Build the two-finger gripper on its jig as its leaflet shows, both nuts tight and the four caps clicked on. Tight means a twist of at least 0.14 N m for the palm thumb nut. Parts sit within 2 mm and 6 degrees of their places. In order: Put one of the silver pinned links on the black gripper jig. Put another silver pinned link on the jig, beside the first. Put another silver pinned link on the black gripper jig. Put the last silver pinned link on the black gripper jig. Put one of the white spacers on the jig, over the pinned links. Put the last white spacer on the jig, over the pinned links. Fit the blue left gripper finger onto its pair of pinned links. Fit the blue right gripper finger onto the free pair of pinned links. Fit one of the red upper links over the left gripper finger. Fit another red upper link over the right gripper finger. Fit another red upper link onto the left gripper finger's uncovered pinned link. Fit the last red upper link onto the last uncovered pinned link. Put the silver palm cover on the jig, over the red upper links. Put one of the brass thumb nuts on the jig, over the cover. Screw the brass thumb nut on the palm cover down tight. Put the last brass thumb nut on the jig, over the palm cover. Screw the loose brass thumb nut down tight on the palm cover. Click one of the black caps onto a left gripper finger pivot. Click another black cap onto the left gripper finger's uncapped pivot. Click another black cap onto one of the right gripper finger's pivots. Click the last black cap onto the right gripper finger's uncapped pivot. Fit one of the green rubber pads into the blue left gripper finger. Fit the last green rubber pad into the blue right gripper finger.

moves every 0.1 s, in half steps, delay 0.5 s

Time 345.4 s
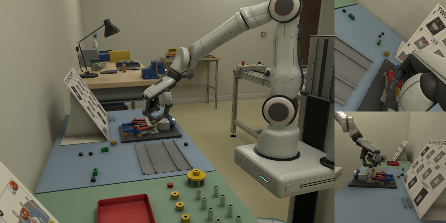C516 R486594541499600502403500474000t523558654i527572656m509564590r486561580l469559573e603484515

R487498513503530501500t501481504i497520502r500498506
R493496504t500487502r500499503
R498498501501502502500m499500508r500500503l500500503
Rm499499507r500500503l501500502
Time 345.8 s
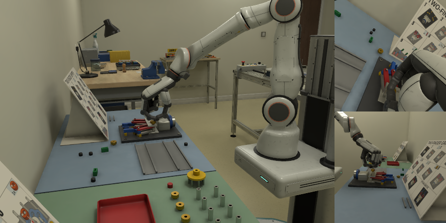C516 R484594544500600501400500495000t523557653i527574655m509563593r486560582l469558575e603484515

Rt500500499r500500503
Rm500500502r500500502
R500506500r500499502
R500516500
